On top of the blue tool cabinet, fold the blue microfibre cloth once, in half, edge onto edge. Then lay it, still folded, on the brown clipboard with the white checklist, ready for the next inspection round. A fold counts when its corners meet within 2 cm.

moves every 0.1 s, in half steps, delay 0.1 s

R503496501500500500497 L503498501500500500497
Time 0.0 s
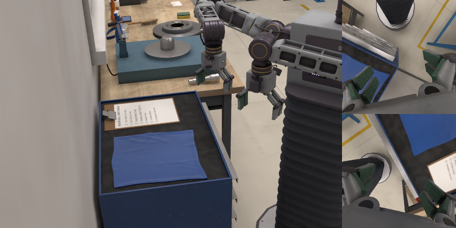C530 R526701650500600500420500561112e529650751 L560690578500600500581500441112e653649546

R496498497499502503500 L501498502501494502500
R487500491497502504494 L496502504500486504492
R475502486496504504500 L488506508501478506500
R463504478496506506494 L479510512502470508494
R456504475495508509500 L477510512503464510500
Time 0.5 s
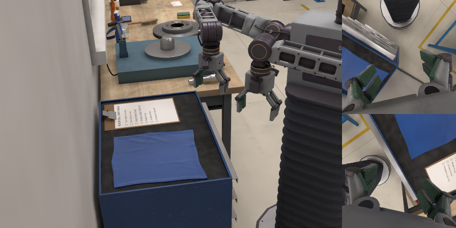C530 R521702647497600498422498563099e526654748 L557692580496600500588503453098e652650546

R456506475495508509494 L477512512503462510494
R456504475494508510500 L478512513503462510500
R458504474494508510494 L478512513503464510494
R456504475494508510500 L478510513504464512500
R456504475494506510494 L478510511504462512494
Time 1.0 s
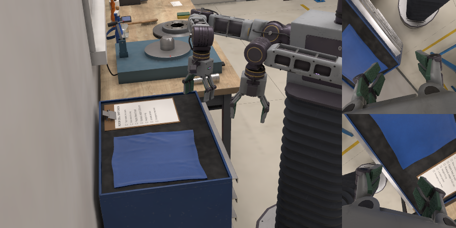C530 R508704640489599494427496568088e520669742 L550696583488599500598512486087e650651547

R456504475494506510500 L479510512503462510500
R458504474495508509494 L478512513503464510494
R458504474495508509500 L478512513505464511500
R455504473494506510494 L478512513508464512495
R455504473492506511500 L477510512508464512500
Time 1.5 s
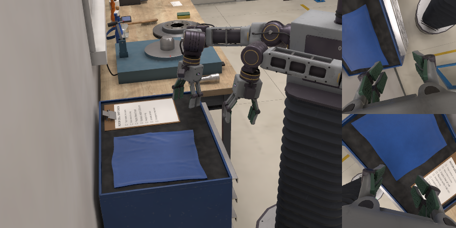C530 R496706634482598491432494573071e517681734 L543699586479598498596521520071e648652549

R455504473494508510494 L478510513508464512494
R455504473494508510500 L478510513510464511500
R455504473494508510495 L478512513510464511494
R455504473494506510500 L477512512510464511500
R455502473491506509494 L475510512508464512495
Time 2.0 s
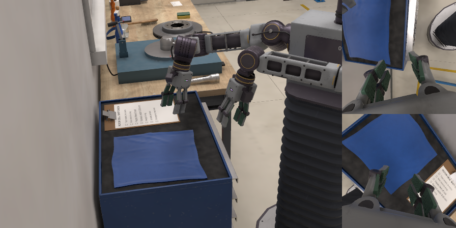C530 R483708626474596487437493578060e515688726 L536703589471596498582526551059e645654550

R458504474491506509500 L477510512508464512500
R456502475494508510497 L478510513510464511497
R455502473494508510500 L478512513512466512500
R457504472493506508500 L477510512512466512497
R457504472491506509500 L477510512515466513500
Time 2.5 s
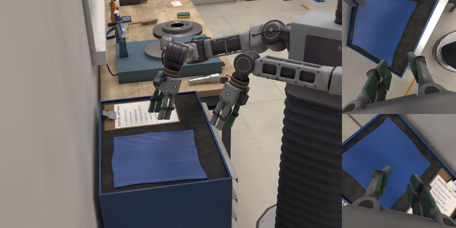C530 R471710619467593483443494582051e514693720 L529707592463593496559527576048e642657552

R455504473491506509495 L478510515515466513500
R455502473491506509500 L478512513515466513497
R456502475491506509497 L478510513515468513495
R456504475491508509500 L477510512515468513500
R455504473493508508497 L478510513515466513497
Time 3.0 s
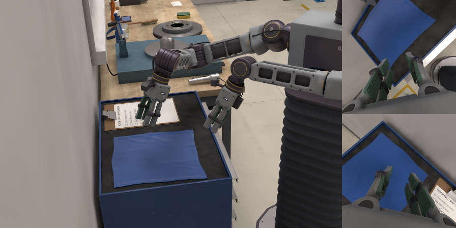C530 R458712613459589479448496585044e514696713 L522710595454589496530520593043e639660554

R455504471493506508500 L478514513516466510500
R455508471491506509500 L475516512517466512500
R452526470491506509500 L466532517514470511500
R448550468493504508500 L454554525512474510500
R444570468494504505500 L445572529511478508500
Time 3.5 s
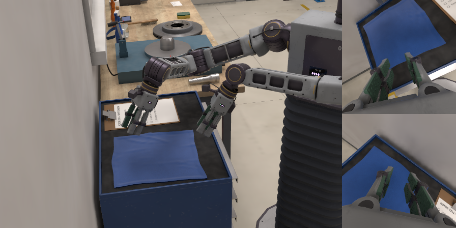C530 R445719605453585476453498588040e514700705 L513719599448585494501508600040e633666559

R441582467494504505500 L442582531511482508500
R452574470 L450572525509486509500
R464554477496502504500 L463554520508488507500
R482528487 L479530512
R496508496 L496510506
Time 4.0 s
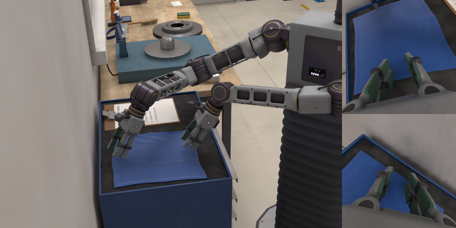C530 R433736598450583475455500589040e516705697 L500736605445583494488500599040e625676570

hold
hold
R503496501
hold
hold
R505492502 L505494502
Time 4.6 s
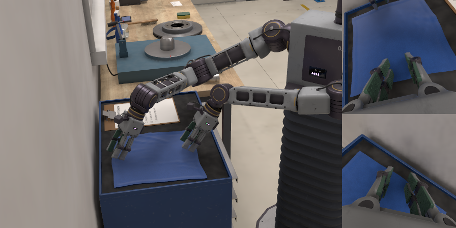C530 R432736598450583474455500589040e516706696 L500736605444583493488500599040e625676571

hold
hold
hold
hold
R500502500 L503502496
R497512499 L504512489501500502500
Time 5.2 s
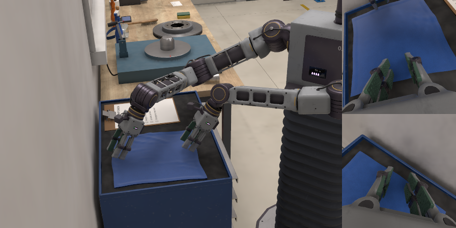C530 R433736598450583474455500589040e516706697 L500736605444583493489500599040e625676570

R496518500501502502500 L505520482
R496520500 L504522480
R498516501 L504516485
R501510502 L504510494
R502506504 L504508498
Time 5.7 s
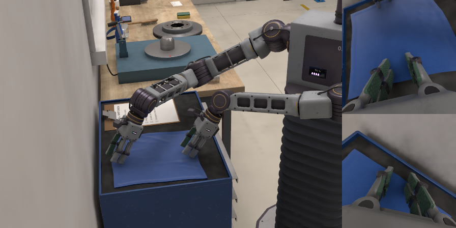C530 R431741598449582475456500590040e516707696 L500740602444582494489499599040e626679569

hold
hold
R503508501499500498492 L504508498499498498491
L504506498
hold
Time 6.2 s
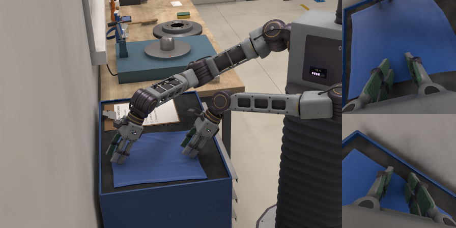C530 R431741598449582474456500590033e516707696 L500740602444582493488500599038e626679570

R502508499502500499497 L504506498500500500500
hold
R504506498
R504506500500500500491 L503506501500500500490
L503506501500500500490
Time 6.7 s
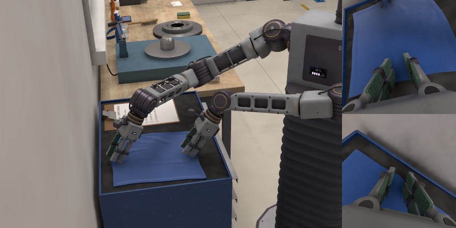C530 R431741598449582475455499590028e516707695 L500740602443582493488500599030e626679570

R503506501499500498490 L504506500500500500490
L504506498499500498490
R503506501500500500494 L504506498501500497492
hold
R503504501500500500495 L504504500500500500500
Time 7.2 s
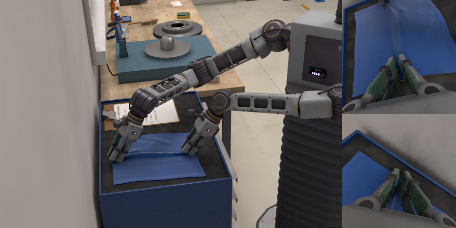C530 R431741598449582475455500589007e516707696 L500741601444582494488500599008e626679570

L504506500
hold
R503506501
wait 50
R502488499500502500500 L503486496
R501468497500504500500 L503464492499502498500
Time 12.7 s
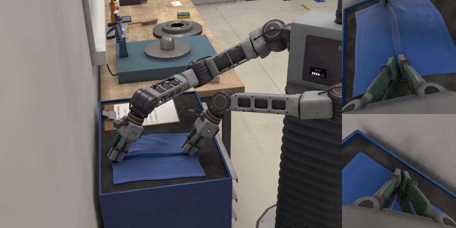C530 R431741598449582475455500589004e516707695 L500741602443582494488500599008e626679569

R502440495500506500500 L502432486500506500500
R504418494500506500500 L505412484500506500500
R506408490500508500500 L507404479500508500500
R506412486500508500500 L504408471500508500500
R505418478500510500500 L501418453502510499500
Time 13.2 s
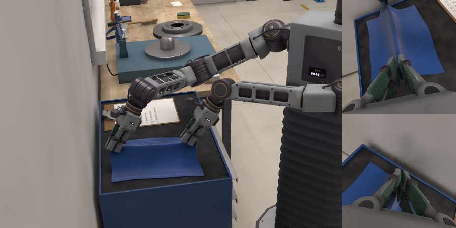C530 R431724596448583477460500592004e514702690 L500722597444582496494500600008e628670565

R503426470500512500500 L499432440502512499500
R503428465500514500500 L500436428500512500500
R505430464501514502500 L500440428500512500500
R505436471501512502500 L501444439500512500500
R507448479501510502500 L503454452500510500500
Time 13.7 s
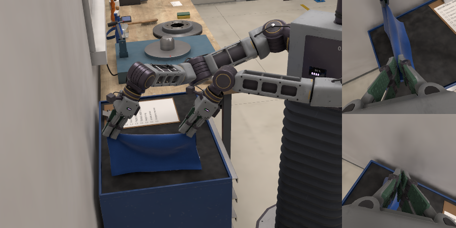C530 R431706588446583483470500595004e514694676 L499706581444583503504499600008e631666562

R505460484 L501466466498506501500
R504470489500506500500 L502476477498504501500
R504484496 L504486489
hold
R504496500
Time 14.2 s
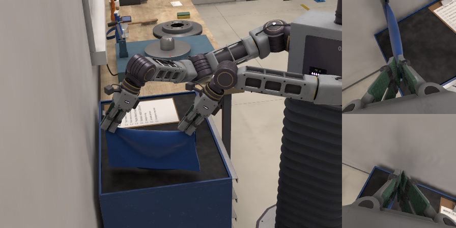C530 R431699584446583486475500597004e514690671 L499699574444583505509500600006e631664562

hold
hold
hold
R505496502
hold
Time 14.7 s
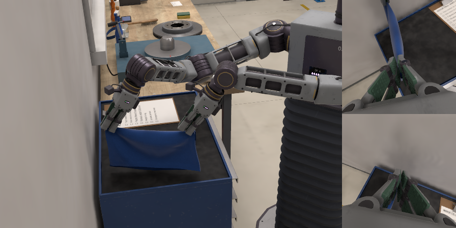C530 R431699584446583486475500597004e514690671 L499699574444583505509500600006e632664562

R505496502 L505496502
hold
hold
hold
hold
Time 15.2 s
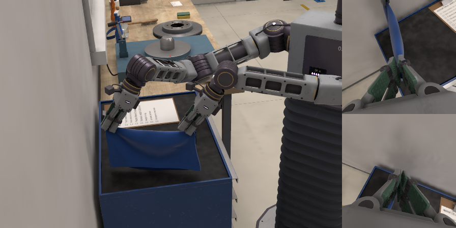C530 R432699584446583486475500597004e514690671 L499699574444583505509500600006e632664561

hold
hold
hold
hold
hold
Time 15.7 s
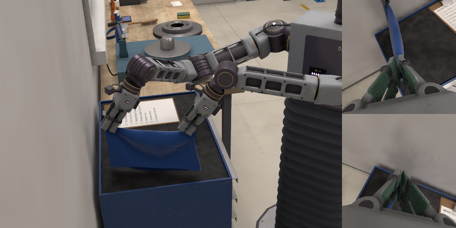C530 R432699584446583486475500597004e514690671 L499699574444583505509500600006e632664561

hold
hold
hold
hold
hold
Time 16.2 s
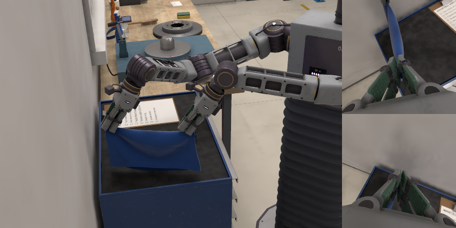C530 R432699584446583486475500597004e514690671 L499699574444583505509500600006e632664561

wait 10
R505504506 L505506506
R507514514 L506516513
R505524524 L507526523
R505530533498500501500e496518538 L508530534
R506532548 L509534549
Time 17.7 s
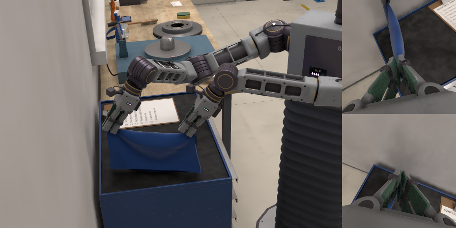C530 R432704588445583486475500597004e513694677 L500704577444583505509500600006e632666561

R508530561 L510530560
R509530567 L511530568
R510534569 L513532567
R509538563 L510536562
R509544558 L510542555
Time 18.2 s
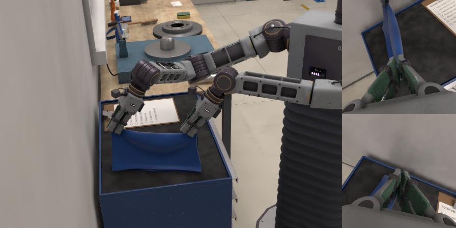C530 R434713603445582485475500597004e513700696 L501713593444583505509500600006e630669563

R507546555 L509546554
R507548555 L509548554
R507546555 L510546555
R508546556 L511546555
R508548556e509492558 L510548555
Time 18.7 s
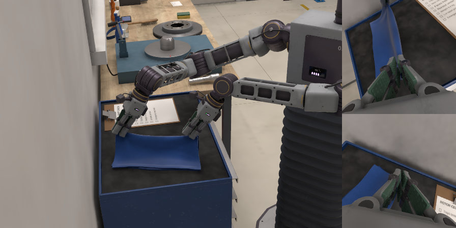C530 R435726617445582485475500597004e516702713 L502726606444583505509500600006e628674566

R508546556 L510546555
R507538550 L509538549
R507530541 L508530543
R506518530 L506518530
R506510521 L505510520
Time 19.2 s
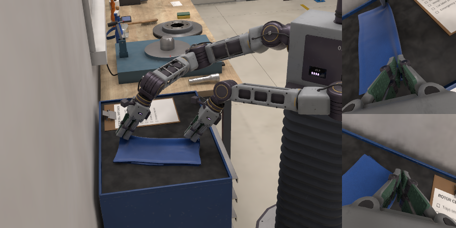C530 R436737630445582485475500597004e518698726 L504737619444583505509500600006e625678571

R504502512 L505502511
hold
hold
hold
R504496503500500500515 L504496500501500502511
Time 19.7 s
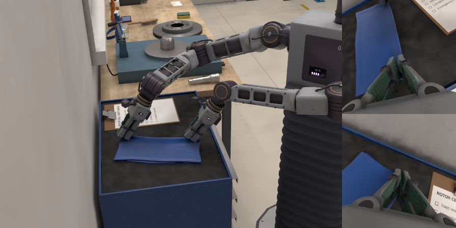C530 R436738632445582485475500597004e518697727 L504738621444583505509500600006e625679571

R504496503500500500514
hold
hold
R504494500500500500512 L503496501500500500512
R503486501 L503488501
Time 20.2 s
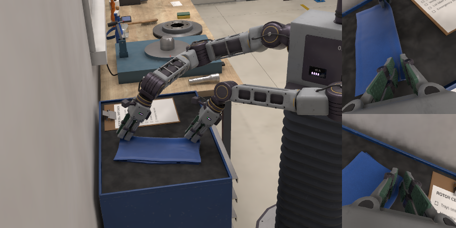C530 R436738632445582485475500597018e519697727 L504738621444582505509500600026e625679571

R503474501500500500522 L504476500500500500514
R503456501 L504456500
R504440500 L504440500
R504426503 L503426501
R507422501502498499500 L507422496499502498500
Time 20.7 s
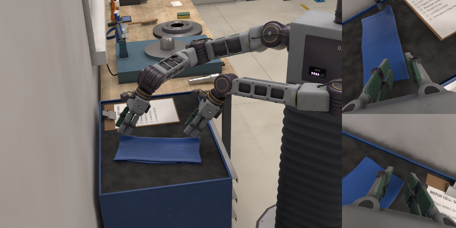C530 R436727632445582485474500597040e517695727 L504727621444582505509500600040e625674570

R528448493507486496500 L529420481496512497500
R552478483513474494503 L555426462492522497500
R564496480517468494500 L572434447492528497500
R568498480519466493500 L579440443491530495500
R568498480518466491500 L583454441490532494500
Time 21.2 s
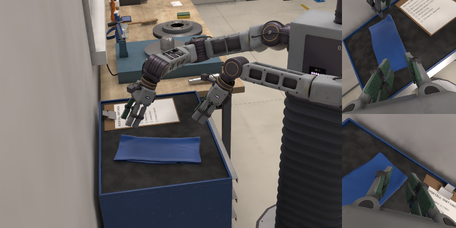C530 R448721628453587484454492589043e517693726 L517709612447584510527505596040e636666557

R565498483517466489503 L585466442488534495500
R565498483517466489500 L586474440488536495500
R564498482516466492500 L588476439488536495500
R566498481516466492500 L589476436489536492500
R564496482518466491503 L591474435489536492500
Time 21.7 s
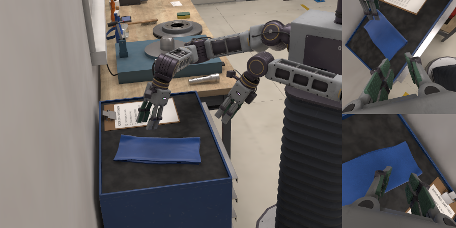C530 R464721623465592485429484569046e516693724 L538702596455588516555513583040e654664543

R564496482518468491500 L589474436488536493500
R564498482518468491500 L588474439488536495500
R567498482518466491500 L588476439489536492500
R564498482516466492503 L589476436489536492500
R564496482516466492500 L589474436488536493500
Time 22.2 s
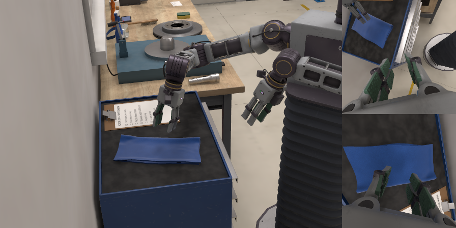C530 R480721618476597491411482542052e515696716 L561695580465592520579517560040e673663535

R564500482518468491500 L586474440488534495500
R568508480516470492500e491498464 L576478447490530494500
R573522480514472493500e493496468 L565484455493526495500
R575542481511478495500e500512473 L547488468494520496500
R574560479508484494505 L531490478496512496500
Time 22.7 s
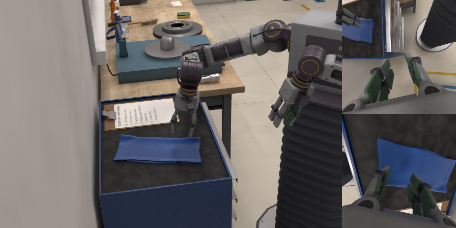C530 R498726612484599499402484515052e513697709 L578690567473594520591518537040e687663532

R563558482504490496500 L519494488498506496500
R547542486503494496500
R526520494
R511506499500498500505
R503498501500500500505
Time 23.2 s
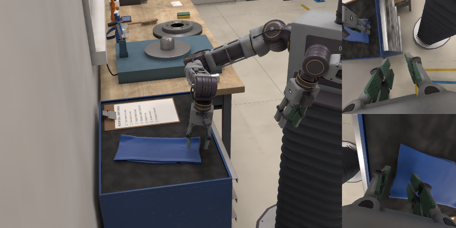C530 R507736609486599501401486509057e515702706 L580690565476595520593517534040e688662531

R501496502500500500497
R503496501
hold
hold
R502502499
R498514496
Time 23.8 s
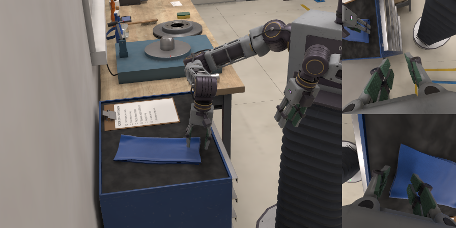C530 R507736609486599501401486509055e515702706 L580690565476595520593517534040e688662532

R496524493
R496528491
R496522493
R498514496
R502506499
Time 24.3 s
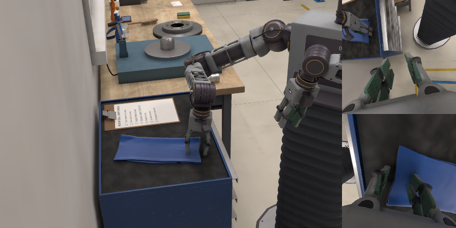C530 R506743607486599502401486509055e516704705 L580690565476595520593517534040e688662531

R504506500
hold
R503506501
hold
hold
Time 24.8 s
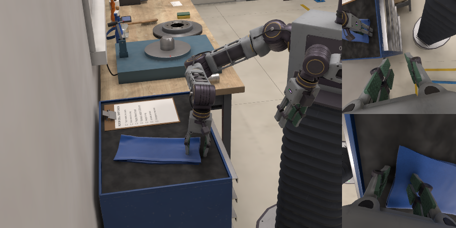C530 R506743607486599501401486509055e516704705 L580690565475595520592517534040e688662531

R498504501501500502488
R494504501
R490504503499500503479
R486506503
R486506503498500501490
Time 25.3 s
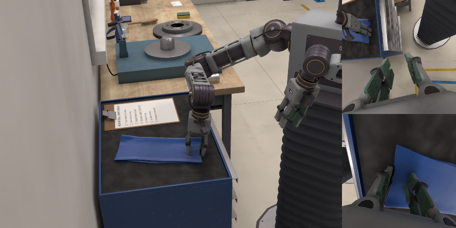C530 R505743607486599502401486509034e516704705 L580690565475595520592517534040e688662531

R484504504500500500490
R488504504500500500490
R488506504500500500490
R490504503500500500491
R493504504500500500493
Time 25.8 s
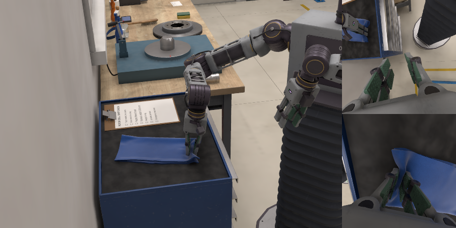C530 R501743607486599501401486509012e515703705 L580690565476595520593517534040e688662531

R495506503500500500495
R496506502500500500495
hold
hold
R490484503
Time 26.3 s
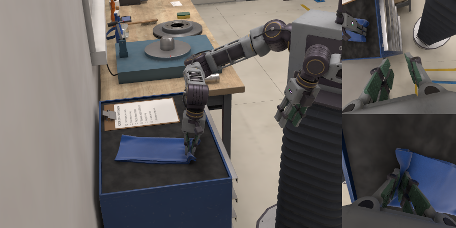C530 R500743607486599501401486509008e515703705 L580690565475595520592517534040e688662531

R478458504499500498500
R465424506496500497500
R461402506496500497500
R459392507496500497500
R459392507
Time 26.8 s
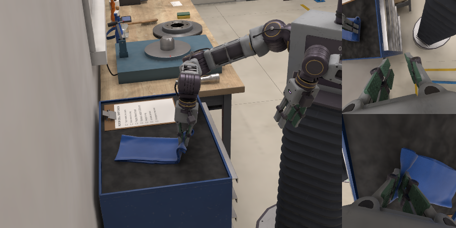C530 R492727608488599499401488510008e513698704 L580690565476595520593516534040e688662531

R457392508499500498500
R457394512497500499500
R457400526499498503500e485440501
R457402539500496509500e484420521
R456402551500496513500e489420537
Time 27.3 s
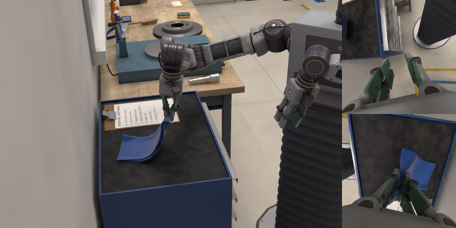C530 R480701612488599498401489509008e509684703 L580690565476595520593516534040e688662531

R459408556500496513500e495442531
R453410559501496515500e499460525
R448416557503496514500e500464518
R436430556503496514500e501458520
R423442556503494514500e500462518
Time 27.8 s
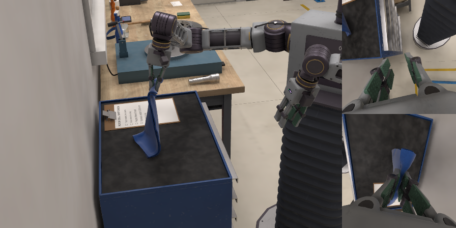C530 R467679627477597498403477505008e509671712 L580690566476595520593517534040e688662531

R413456554503492514500e500476509
R407468551504492513500e502490499
R403470548504492513500e498488492
R403472548504492513500e500488491
R407474551504492516500e499490494
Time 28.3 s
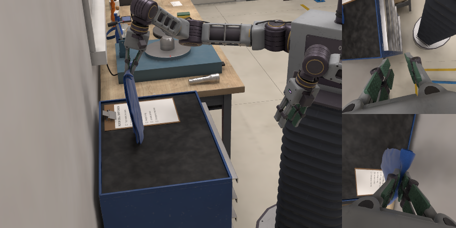C530 R443670641468595499405468498008e509666713 L580690565476595520593517534040e689662531

R408478557504492516500e500492496
R412482566500492513500e499488503
R419488576499492512500
R426492581498494510500
R429496586498494510500
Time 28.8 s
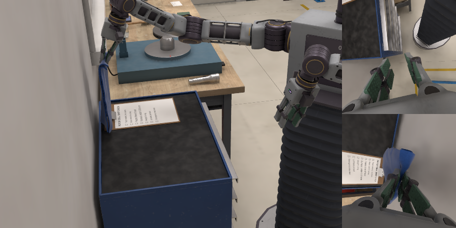C530 R420666658460592497409460491008e510664716 L580690565475595520592517534040e689662531

R437496576499494507500
R449496563499496507500
R461496548499496507500
R470496539
R481496529500498504500
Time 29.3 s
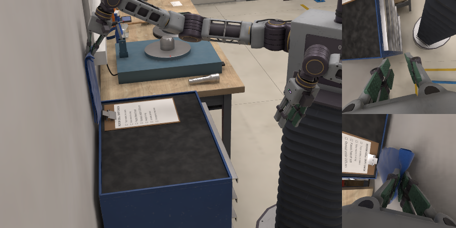C530 R405666676456590494411456488008e510663717 L580690565476595520593517534040e689662531

R487496520
R487498518
hold
L497498504
R489500510
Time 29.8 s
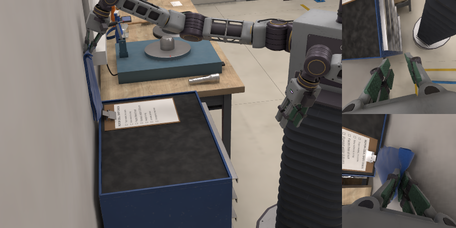C530 R404666678456590493411456488008e510662716 L581690565475595520592517534040e688662531

hold
hold
hold
R487500511
L499498503
